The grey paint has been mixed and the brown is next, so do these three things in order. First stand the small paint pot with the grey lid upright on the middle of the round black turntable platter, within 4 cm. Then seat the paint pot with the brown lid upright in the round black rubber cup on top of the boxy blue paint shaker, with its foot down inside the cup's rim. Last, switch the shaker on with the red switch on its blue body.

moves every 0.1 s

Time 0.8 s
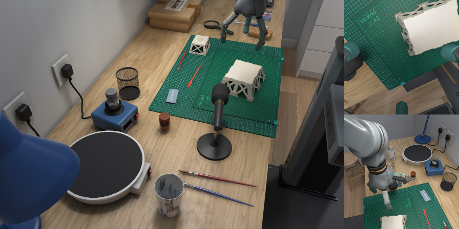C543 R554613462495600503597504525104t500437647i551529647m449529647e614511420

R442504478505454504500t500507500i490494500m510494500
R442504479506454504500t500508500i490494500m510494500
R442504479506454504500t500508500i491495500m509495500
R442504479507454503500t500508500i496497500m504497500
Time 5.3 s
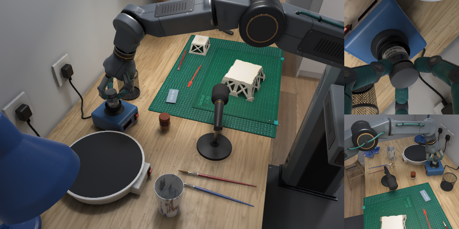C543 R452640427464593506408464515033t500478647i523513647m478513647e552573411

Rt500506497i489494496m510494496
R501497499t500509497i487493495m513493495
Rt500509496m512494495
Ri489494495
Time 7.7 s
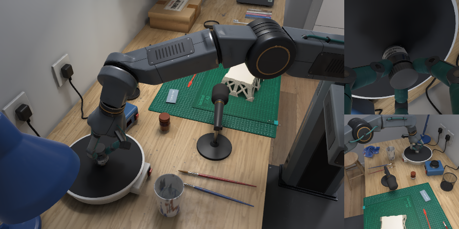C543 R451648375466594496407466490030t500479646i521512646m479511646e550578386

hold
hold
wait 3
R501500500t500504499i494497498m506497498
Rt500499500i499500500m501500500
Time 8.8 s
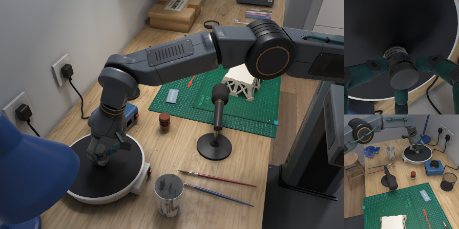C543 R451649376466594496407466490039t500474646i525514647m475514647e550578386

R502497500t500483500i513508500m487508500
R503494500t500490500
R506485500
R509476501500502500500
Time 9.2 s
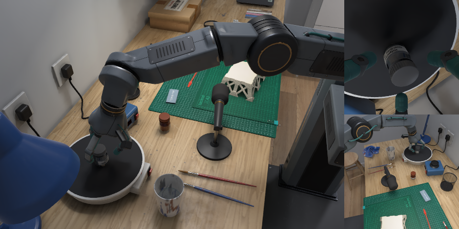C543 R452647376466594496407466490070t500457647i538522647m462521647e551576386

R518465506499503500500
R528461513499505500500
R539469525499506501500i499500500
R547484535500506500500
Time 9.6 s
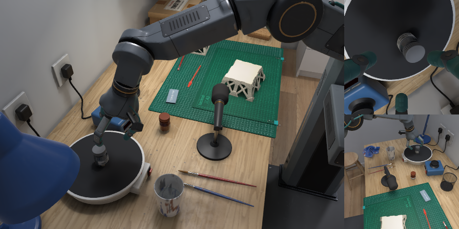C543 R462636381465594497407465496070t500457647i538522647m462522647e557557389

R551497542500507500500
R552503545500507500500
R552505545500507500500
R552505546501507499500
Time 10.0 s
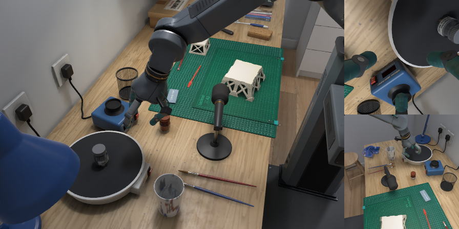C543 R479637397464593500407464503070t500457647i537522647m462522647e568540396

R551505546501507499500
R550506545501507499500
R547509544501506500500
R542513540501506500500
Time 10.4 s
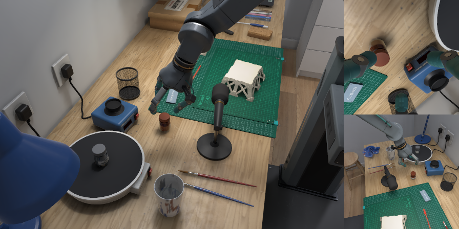C543 R493639411464593503407464510070t500457647i537522647m462522647e577531403

R528517530501505500500
R513519518
R503514507
R500507502500501500500
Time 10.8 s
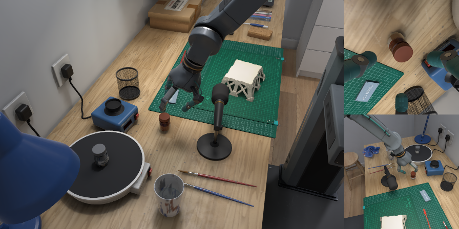C543 R500645420464593505408464514070t500457647i537522647m462522647e577531407

R500501500500501500500
hold
hold
R498506499t500505500i496497500m505498500
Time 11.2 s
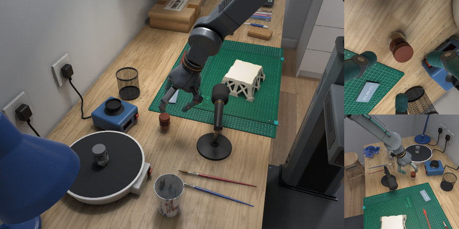C543 R500646420464593505408464514070t500457647i537522647m462522647e577531408

R495514499501500500500
R491524499t500505500i496497500m505497500
R489529500t500505500i495497500m505497500
R489527500t500505500i495497500m505497500
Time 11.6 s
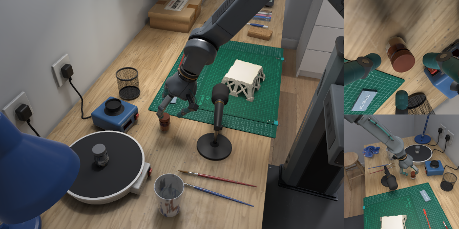C543 R497652420464593506408464514059t500463647i533519647m467519647e572536408

R492523500500500500500t500505500i495497500m505497500
R494517500t500505500i495497500m505497500
R496513500t500505500i495497500m505497500
R497508500t500505500i495497500m505497500
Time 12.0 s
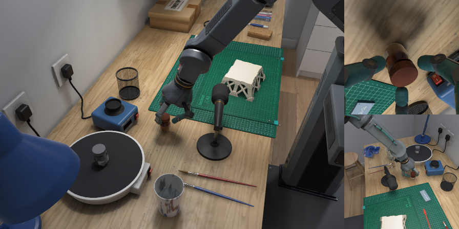C543 R494660420465593506408464514044t500470647i526515647m474515647e568541408

Rt500505500i495497500m505497500
Rt500505500i495497500m505497500
Rt500505500i495497500m505497500
Rt500505500i495497500m505497500
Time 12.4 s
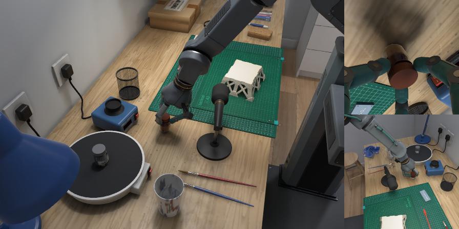C543 R494661420464593506408464514033t500476647i522512647m478513647e567542408

Rt500505500i499500499m500500499
Rt500501500i497498499m503498499
Rt500504498i492496496m508495496
Rt500506497i488493495m513493495
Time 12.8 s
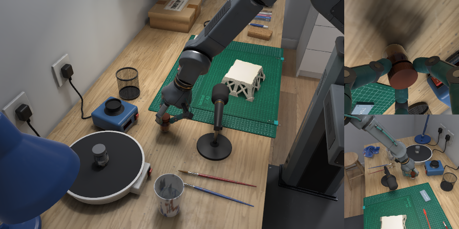C543 R494661420465593506408464514031t500477647i521512647m479512647e567542408

R500498500t500509496i486493494m514492494
R497491500i487493495m513493495
R494481501m513494495
R489466502i488494495
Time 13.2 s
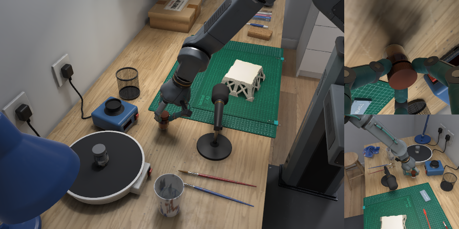C543 R493657420465593506408464514030t500478646i520511647m479511647e568541408

R485455503
R477448504
R470449505
R460456507
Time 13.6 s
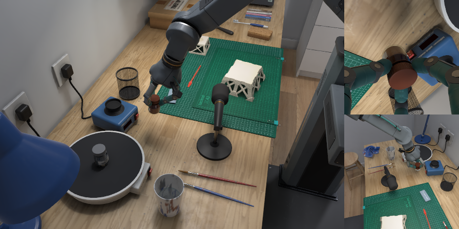C543 R486643421464593506408464514030t500478646i520511647m479511647e571537408

R452465508
R445478510499501500500
R442489510
R443498510
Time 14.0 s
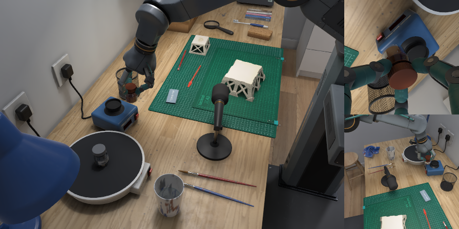C543 R466634425466594505407465515030t500478646i520511647m479511647e563548409

R448502509
R461506507
R476509504
R488507502
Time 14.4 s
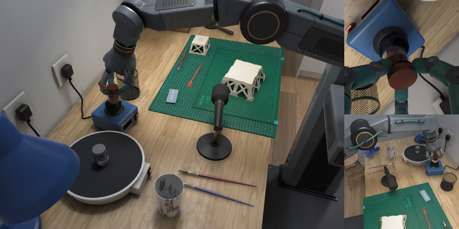C543 R453637427466594505407465515030t500478646i520511647m479511647e553571411

hold
hold
hold
hold
R501502498
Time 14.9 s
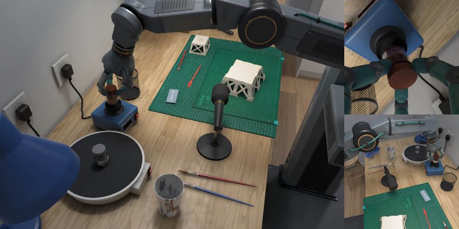C543 R452637427465593505408464515030t500478646i520511647m479511647e552574411

R501505497
R501508497
R501507498
R501505499
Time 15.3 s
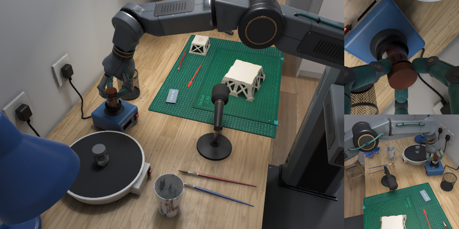C543 R452640426465593505408464515030t500478646i520511647m479511647e552574411

hold
hold
hold
R501499499t500507497i491496496m510496496
R501500499t500502499i497499499m503498499
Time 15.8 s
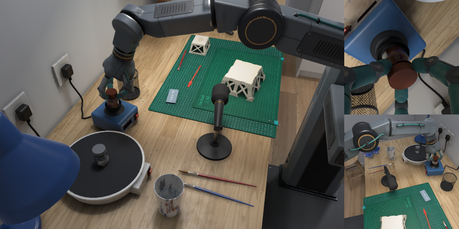C543 R452641426465593505408464515030t500478646i520511647m479512647e552574411

Rt500499500i501500500m499500500
Rt500496500i502501500m497501500
Rt500495500i504502500m496502500
Rt500483500i514508499m486508499
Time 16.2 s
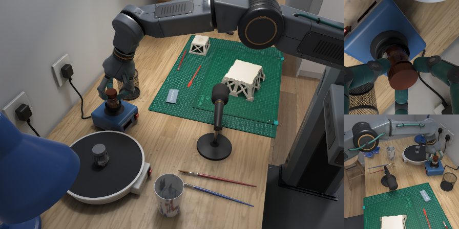C543 R452641426465593505408464515036t500475646i523512647m477513647e552574411

R502497500t500482500i516510499m484509499
R503494499i512508500m488507500
R505487499500501500500t500494500i506504500m495503500
R509479498499502500500m499501500
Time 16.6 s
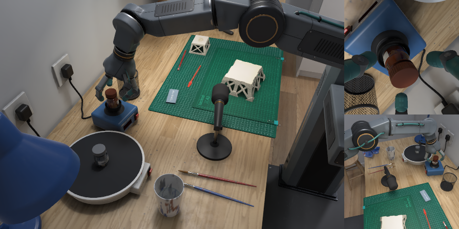C543 R453640426465593505408464515069t500457646i537521647m463521647e552572411

R518469496499505501500
R528464493498507501500
R542472489497508501500
R551489486497508501500
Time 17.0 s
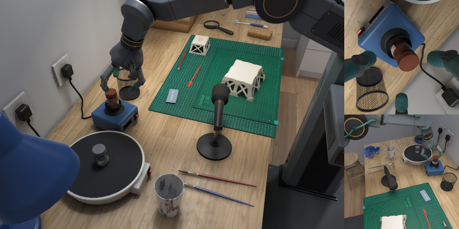C543 R459630425464593506409464521070t500457647i538522647m463521647e559554409

R555510485496508501500
R551527486496508501500
R539542490496508501500
R525552494497508501500
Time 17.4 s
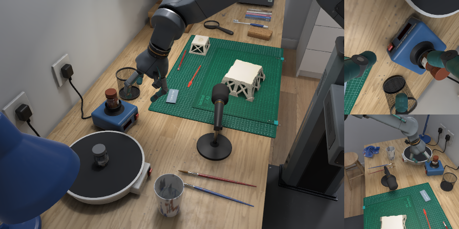C543 R477636420462593505413463533070t500457647i538522647m463521647e569540407

R511557498497508501500
R502555501497508501500
R498544502498506501500
R498531502499505501500
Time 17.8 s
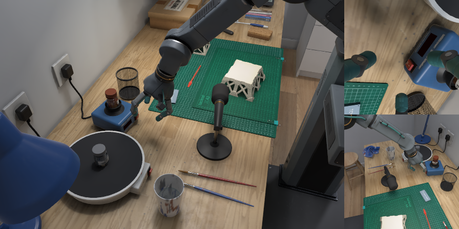C543 R480655420462592506417463542070t500457647i538522647m463521647e564547408

R499516501
hold
hold
R501499499
hold
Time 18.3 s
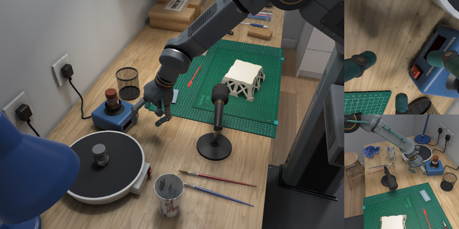C543 R479659421462592506418463544070t500457647i538522647m463521647e562550408

Rt500501500
Rt500507503i496498502m504498502
Rt500531503i493498507m509494506
Rt500552497i482493508m515491508
Rt500564483i480493506m519488507
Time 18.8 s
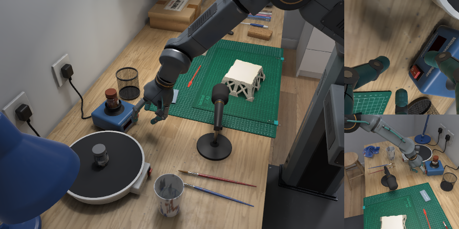C543 R479659421462592506418463544044t500484650i533520653m469518652e562550408

Ri481492503
hold
Rt500508495i495498500m502499500
Rt500501500i495497496m502499497
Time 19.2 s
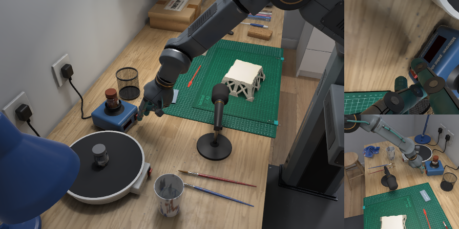C543 R479659421462592506418463544030t500529633i515513656m483509656e562550408

Rt500488508i496495485m504498486
Rt500480511i499495467m505498467
Rt500472513i503498459m501500458
Rt500483507i507502467m494504467
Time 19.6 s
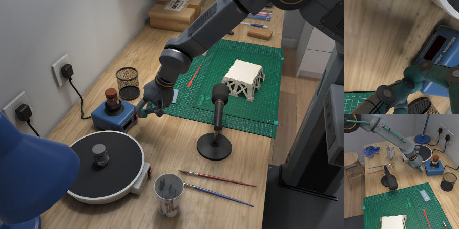C543 R479659421462592506418463544014t500518639i513505629m488505629e562550408

Rt500486506i504504480
Rt500492503i503503496
Ri502502498m498502497
R500500500t500497501
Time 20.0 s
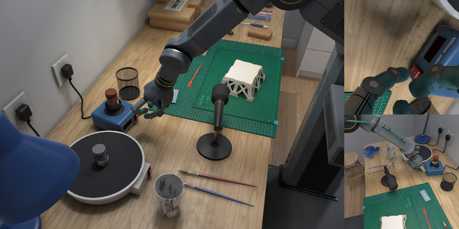C543 R479659421462592506418463544009t500502646i516509611m484509609e562550408

R497505503499500500500
R492510506
R487512510
R484510510
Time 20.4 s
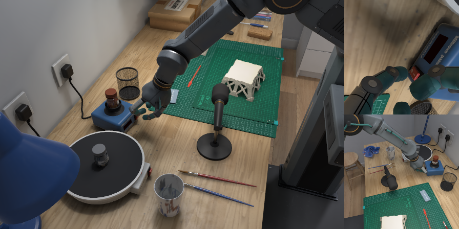C543 R477661422462592505418463544009t500500647i516510609m484510608e560553410

R487506509
R490502506
R493500504
R494499503
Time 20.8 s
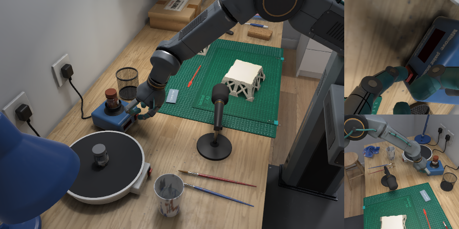C543 R473664425462592505418463544009t500500647i516510609m484510608e558558411

R497499502501500500500
R498499501
hold
Rt500502499
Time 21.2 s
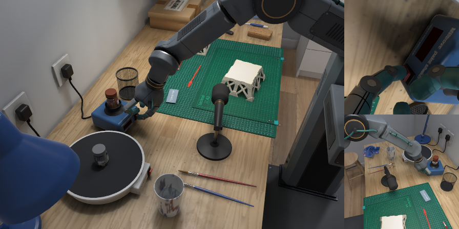C543 R472664425462592506418463544010t500499648i516510609m484510608e558559411

Rt500502498
Rt500503498
R499497501
R498496502
R497495502t500504498
R497496502
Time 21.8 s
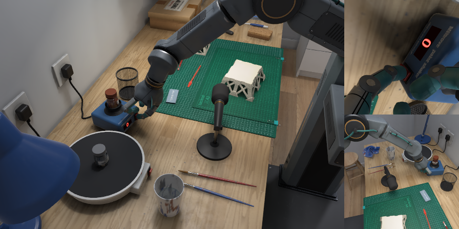C543 R471663426462592506418464544010t500498647i516510609m484510608e558559411

Rt500505498
Rt500506497
R499498501
Rt500507496
Rt500508496
R500498500
R507495496501498500500t500509495
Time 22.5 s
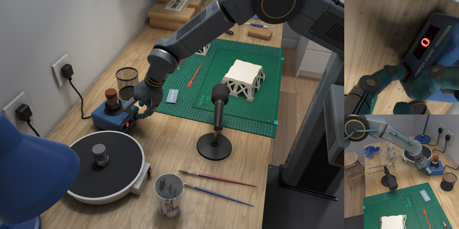C543 R471663426462592506418464544011t500498648i516510609m484510608e558559411

R516490491502496500500t500509495
R526477485502493499500
R531464482503491497500t500499501
R529449483503489496500t500495503
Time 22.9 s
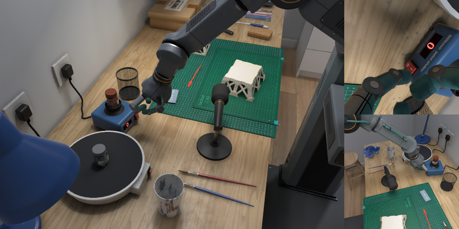C543 R479655421463593505414464536012t500505644i516510609m484510608e562549409

R524440486503489496500
R520435488503488496500t500496502
R517434490503488496500
R516436490503488495500
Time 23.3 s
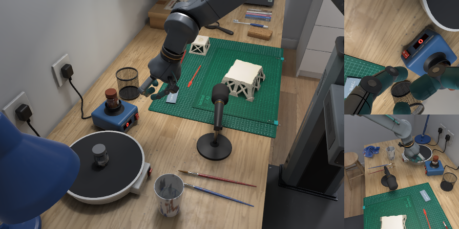C543 R486634418466594504409466522009t500500647i516510609m484510608e573535406

R515440491503489496500
R513451492503492496500
R510464494502494497500
R505480497
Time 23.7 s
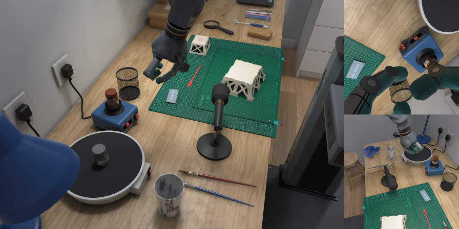C543 R491618415469595504406469512009t500500647i516510609m484510608e581527404

hold
R501497499
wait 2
Rt500496502i501500504m499500504
Rt500476507i509505521m492505521
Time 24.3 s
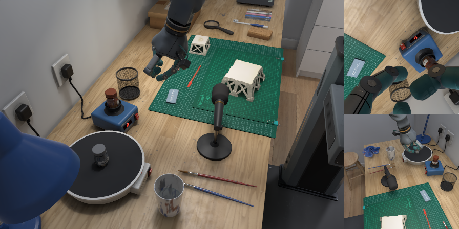C543 R491617415470595504405470511009t500499647i516510609m484510609e582526404

Rt500451508i529517537m471517537
Rt500432500i544525533m456525534
Rt500441493i546526517m454526518
Ri530517503
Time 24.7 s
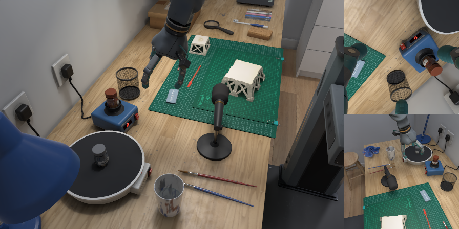C543 R491617415470595504405470511115t500434652i556532648m444533648e582526404

Rt500484495i515509499m485508499
Ri505503499m495503499
hold
hold
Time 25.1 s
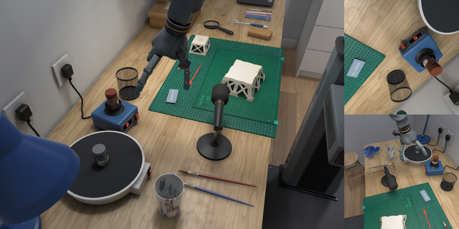C543 R491617415470595504405470511142t500418647i571541647m429541647e582526404

hold
hold
hold
hold
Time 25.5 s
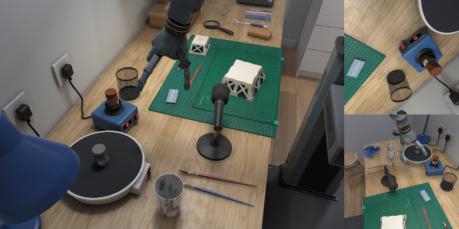C543 R491617415470595504405470511142t500418647i571541647m429541647e582526404

hold
hold
hold
hold
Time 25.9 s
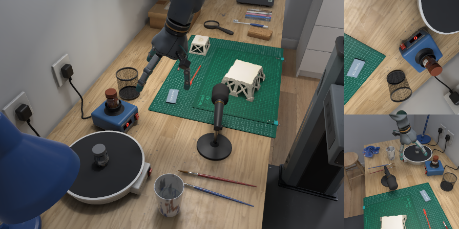C543 R491617415470595504405470511142t500418647i571541647m429541647e582526404

done
